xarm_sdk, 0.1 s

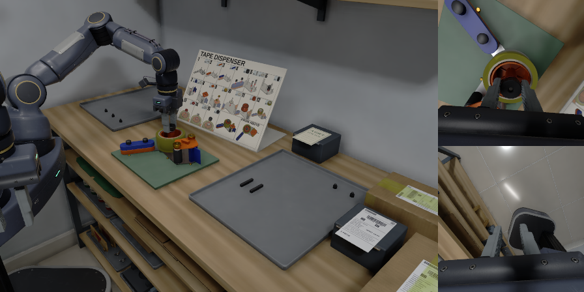R 336 -399 231, 0 0 -100, -94 -34 0, 30. L 500 246 93, 0 0 -100, 43 90 0, 33. Base. Camera 664 -846 607, 0 88 -47, 100 0 0
right.set_servo_cartesian([335.8, -399.3, 230.6, -179.8, -0.1, -70.1])
right.set_gripper_position(231)
left.set_servo_cartesian([500.1, 245.9, 93.2, -180.0, -0.2, 154.7])
left.set_gripper_position(257)
base.move(0.0, 0.0, 0.0)

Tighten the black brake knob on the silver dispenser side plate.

right.set_servo_cartesian([336.0, -399.6, 230.4, -179.8, -0.1, -70.1])
left.set_servo_cartesian([500.0, 245.2, 92.6, -180.1, 0.2, 154.2])
left.set_gripper_position(373)
